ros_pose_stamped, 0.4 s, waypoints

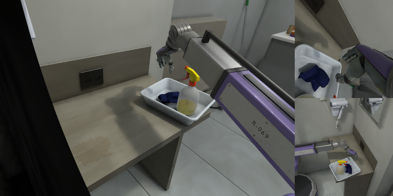R 749 -238 174, -5 -34 -94, 99 -14 0, 54, tips 15 13 122, 21 82 123, 4 82 123, -13 82 120, -28 84 106. Camera 195 404 534, 60 -59 -54, -65 -75 9
pose: {position: {x: 0.7486, y: -0.2380, z: 0.1741}, orientation: {x: 0.743, y: 0.646, z: -0.132, w: 0.115}}
gripper: {position: 0.0535}
thumb: {thumb_x: 0.0147, thumb_y: 0.0133, thumb_z: 0.1218}
index: {index_x: 0.0207, index_y: 0.0818, index_z: 0.1228}
middle: {middle_x: 0.0036, middle_y: 0.0818, middle_z: 0.1227}
ring: {ring_x: -0.0128, ring_y: 0.0821, ring_z: 0.1198}
little: {little_x: -0.0280, little_y: 0.0836, little_z: 0.1059}

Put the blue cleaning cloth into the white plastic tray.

pose: {position: {x: 0.7673, y: -0.2360, z: 0.2057}, orientation: {x: 0.741, y: 0.648, z: -0.132, w: 0.115}}
gripper: {position: 0.0737}
thumb: {thumb_x: 0.0147, thumb_y: 0.0016, thumb_z: 0.1218}
index: {index_x: 0.0207, index_y: 0.0929, index_z: 0.1219}
middle: {middle_x: 0.0036, middle_y: 0.0941, middle_z: 0.1226}
ring: {ring_x: -0.0128, ring_y: 0.0941, ring_z: 0.1198}
little: {little_x: -0.0280, little_y: 0.0935, little_z: 0.1023}
